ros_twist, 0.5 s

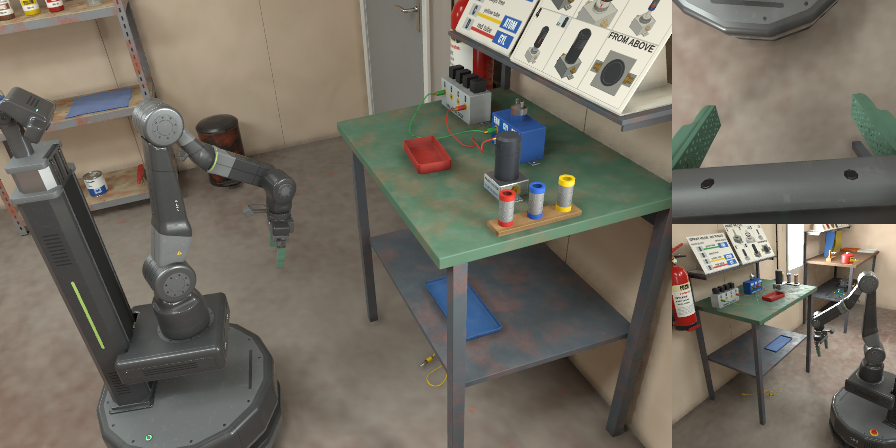R 354 100 607, -20 -3 -98, -15 99 0, 108. Base. Camera 478 -1280 1570, 4 84 -54, 99 -12 -11

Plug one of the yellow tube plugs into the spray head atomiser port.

twist: {linear: {x: 0.000, y: 0.000, z: -0.103}, angular: {x: 0.00, y: 0.00, z: 0.00}}
gripper: {position: 0.108}
cmd_vel: {linear: {x: 0.000, y: 0.000}, angular: {z: 0.000}}
